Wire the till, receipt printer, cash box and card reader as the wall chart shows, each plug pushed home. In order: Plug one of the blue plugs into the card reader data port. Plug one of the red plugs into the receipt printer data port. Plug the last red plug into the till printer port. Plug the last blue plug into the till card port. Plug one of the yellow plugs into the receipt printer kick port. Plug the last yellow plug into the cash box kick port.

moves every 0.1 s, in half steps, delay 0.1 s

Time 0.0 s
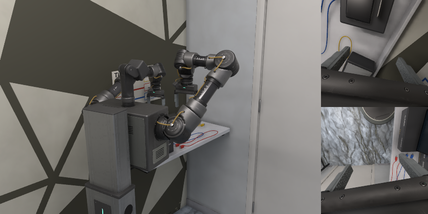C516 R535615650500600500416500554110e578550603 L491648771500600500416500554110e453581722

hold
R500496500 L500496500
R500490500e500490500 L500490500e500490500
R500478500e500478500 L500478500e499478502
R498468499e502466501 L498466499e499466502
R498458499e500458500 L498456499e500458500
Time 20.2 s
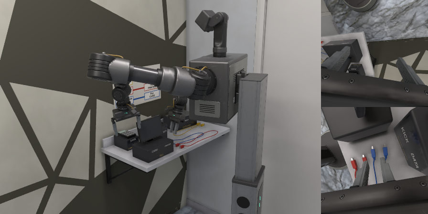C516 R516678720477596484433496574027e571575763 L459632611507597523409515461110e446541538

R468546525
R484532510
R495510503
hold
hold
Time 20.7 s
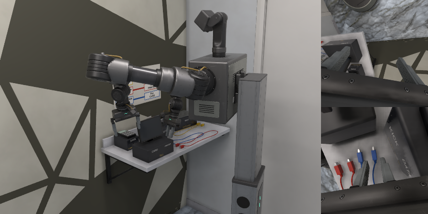C516 R512684723477596484433496574027e568578761 L459632611507597523409516461110e445541538

hold
hold
R497518500488504508497
R497532500478508516500
R500540500478508516507
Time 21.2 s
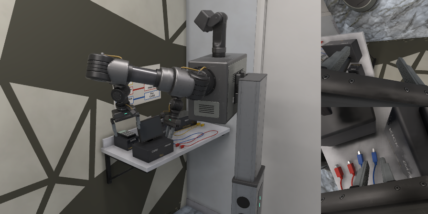C516 R511687723472594479435498576024e572582762 L458632610507597523409516461110e445541538

R498536499484506512500
R494532495491504508500
R491526492
R492514493
R498506496
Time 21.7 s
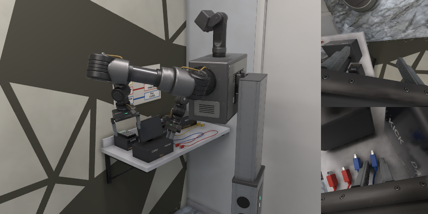C516 R510694722466590472437500578024e574588761 L459632611507597523409516461110e446541538

hold
R502500501500500500476
hold
hold
hold
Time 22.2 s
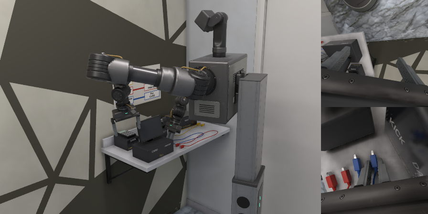C516 R510695722466590473437500578012e574588761 L459632611507597523409516461110e445541538

hold
hold
R509484505500498500500
R518472513500496500500
R531480525500492500500
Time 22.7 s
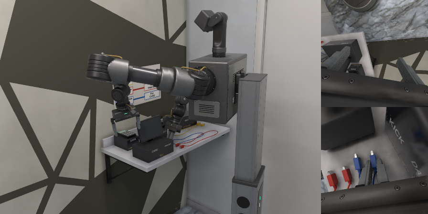C516 R511692723466590472436500577012e577586762 L459632611507597523409516461110e445541538

R537500530498488499500
R529514525
R514522512500496500514
R504518501500498500512
hold
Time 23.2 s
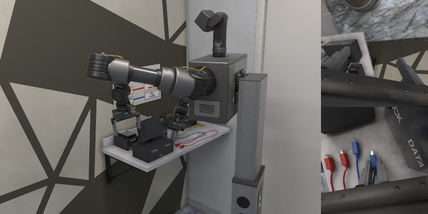C516 R517695728468590470432500573014e580587763 L459632611507597523409516461110e446541538

hold
hold
hold
hold
hold
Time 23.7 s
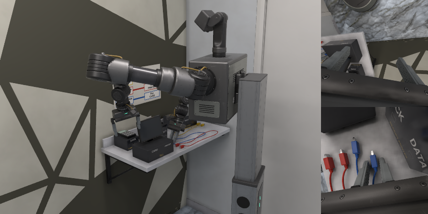C516 R517694727468590470432500573024e580587763 L459632611507597523409516461110e446541538

hold
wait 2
R506482505504502498500
R511466509510502498500
R509466505520502496500
R504478498526502491500e472476499
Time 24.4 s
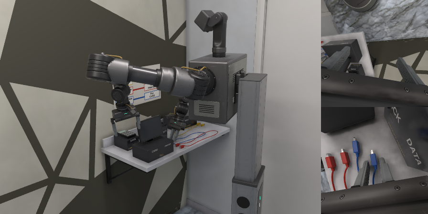C516 R518690729469591474432498574024e582583764 L459632611507597523409516461110e445541538

R501486493531504490500e450480493
R498490493533504489500e443486489
R501490493535504491500e435492483
R501486493535504491500
R504486493533504489500
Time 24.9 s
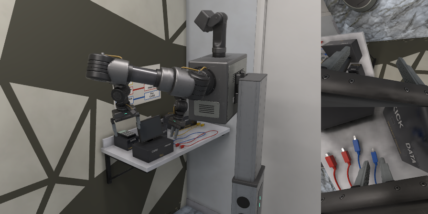C516 R519687727477597501434483573024e567579761 L459632611507597523409516461110e445541538

R502486494531504490500
R501490496521502494500
hold
hold
hold
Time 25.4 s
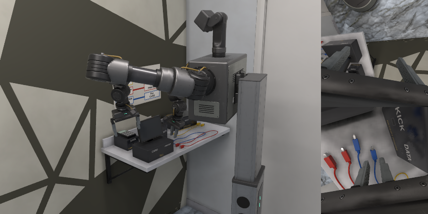C516 R519684726482597519434474571024e556579757 L458632610507597523409516461110e445541538

hold
R499512502500500500496
R494524500
R494532500500502500500
R496530499
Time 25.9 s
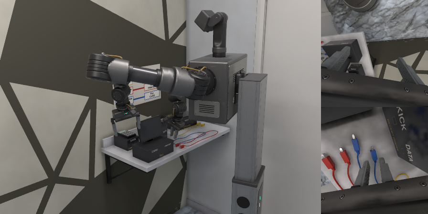C516 R519687726482597519434474571020e555582756 L459632611507597523409516461110e446541538

R497520500
hold
R498500499500500500500
hold
hold
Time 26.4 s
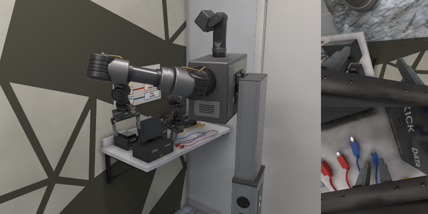C516 R518691726482597519435474571020e555583755 L459632611507597523409516461110e446541538

hold
R502508501
R503516500e507518498
R503516500e511522499
Re511516502
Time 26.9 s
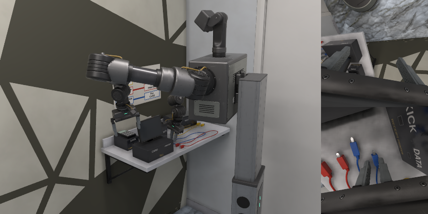C516 R518692726482597519435474571020e556586755 L459632611507597523409516461110e445541538

R499506504
R496506507
R494508510
R494510510
R496512507
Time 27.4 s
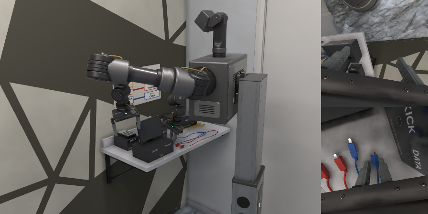C516 R517693728482596519435473571021e557586755 L459632611507597523409516461110e446541538

R499514504
R499512504
R500506503497500497497
R500508503489500488507
R499510504482500481506
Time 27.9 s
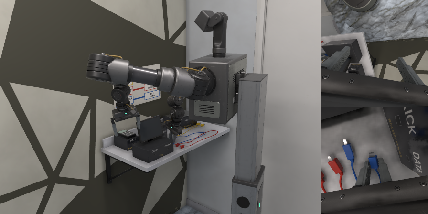C516 R516695728484597517435476572017e557587755 L459632610507597523409516461110e446541538

R498508506485500484514
R498506506494500495483
R498504506
hold
hold
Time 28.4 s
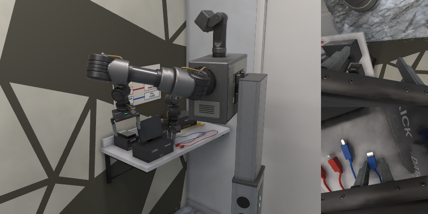C516 R515695730492599509433488573030e556586755 L459632611507597523409516461110e446541538

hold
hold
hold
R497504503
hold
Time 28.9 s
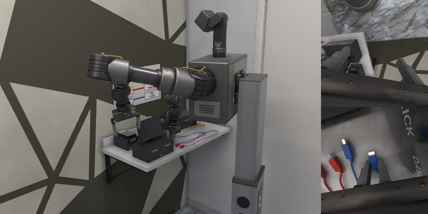C516 R516695729492599509433488573016e556586755 L459632610507597523409516461110e446541538

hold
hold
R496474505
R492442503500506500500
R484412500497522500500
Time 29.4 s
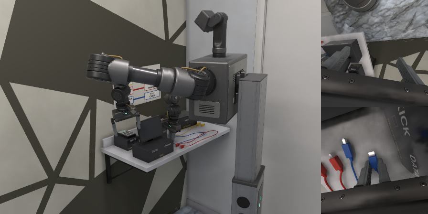C516 R515690729492599509434488574016e557583756 L459632611507597523409516461110e446541538

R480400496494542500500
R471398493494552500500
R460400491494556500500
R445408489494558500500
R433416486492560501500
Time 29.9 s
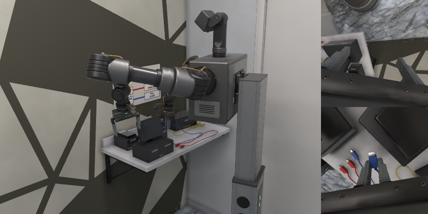C516 R507665728494600507471492595016e553569756 L459632611507597523409516461110e446541538

R421434478493558499500e441460467
R409448468494558500500e426464451
R404474455496558499500e414474437 Le500496500
R402496448494558500500e415492430
R409524443496556502500
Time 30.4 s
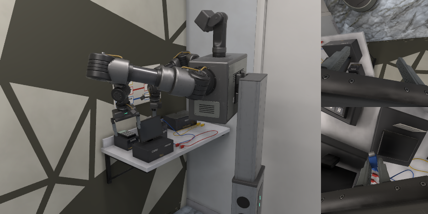C516 R484655720497600503522497597016e535562744 L459632610507597523409516461110e446541539

R419540444496556502500
R434560442497556500500
R447572440497554500500
R459584437497546500500
R469590441497534500500
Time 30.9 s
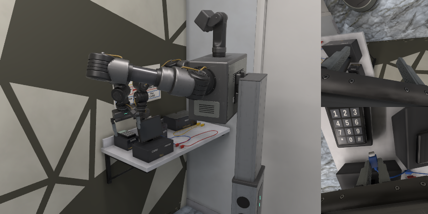C516 R467670705499600501564500577016e519576725 L459632611507597523409516461110e446541539

R479580455500518500500
R484568467
R486550482
R489540491
R493522499
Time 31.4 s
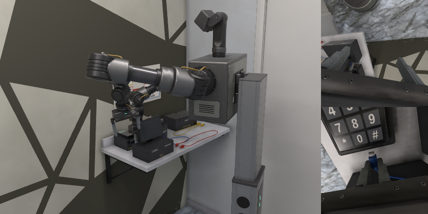C516 R462686698499600501570500571016e514588713 L459632611507597523409516461110e446541539

R497508500
hold
hold
R496498505
R492496509
R489498512
